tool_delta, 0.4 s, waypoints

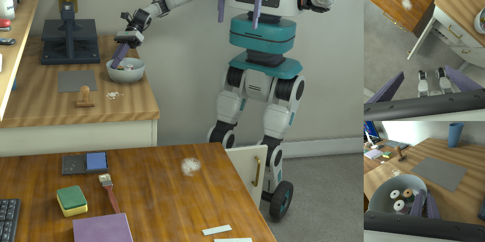R -258 657 1781, -41 62 -67, -71 24 66, 10. L 221 429 1669, 0 100 0, -84 0 55, 128. Camera 1556, 2 45 89, 100 -4 0

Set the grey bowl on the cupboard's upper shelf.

R505499496500500500491
